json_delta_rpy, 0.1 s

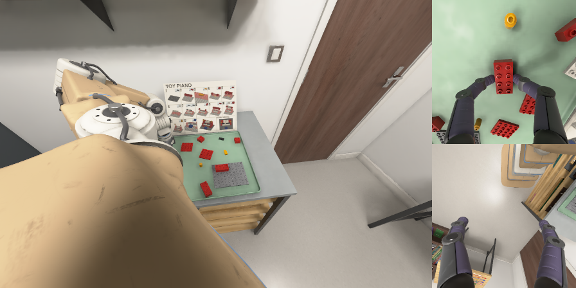R 283 -200 419, 0 0 -100, 0 100 0, 126, tips 0 -74 146, 0 74 147. L 119 590 24, 0 0 -100, 32 95 0, 29, tips 0 23 146, 0 -23 147. Base. Head 58 46. Camera 59 71 613, 37 59 -72, 84 -54 0

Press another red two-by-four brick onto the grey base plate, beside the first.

{"left": {"grip": 0.09, "thumb": {"thumb_x": 0.0, "thumb_y": -1.1, "thumb_z": 0.1}, "index": {"index_x": 0.0, "index_y": 1.1, "index_z": 0.0}}}
